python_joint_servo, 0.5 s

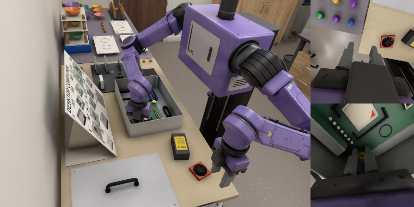R joints 55 20 97 103 -86 -112 59, 383 10 28, 0 0 -100, -85 53 0, 16. L joints 138 130 51 140 -50 -146 71, 280 419 170, 0 0 -100, -7 -100 0, 40. Torso joints 785. Base. Camera 652 685 740, -35 -70 -62, -92 39 8
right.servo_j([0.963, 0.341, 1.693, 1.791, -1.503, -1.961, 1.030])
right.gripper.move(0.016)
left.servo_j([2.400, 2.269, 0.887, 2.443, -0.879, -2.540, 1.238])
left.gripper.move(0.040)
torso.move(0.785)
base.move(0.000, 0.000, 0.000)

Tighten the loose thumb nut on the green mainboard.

right.servo_j([0.995, 0.337, 1.662, 1.785, -1.492, -1.934, 2.303])
right.gripper.move(0.000)
left.servo_j([2.402, 2.272, 0.884, 2.441, -0.882, -2.540, 1.235])
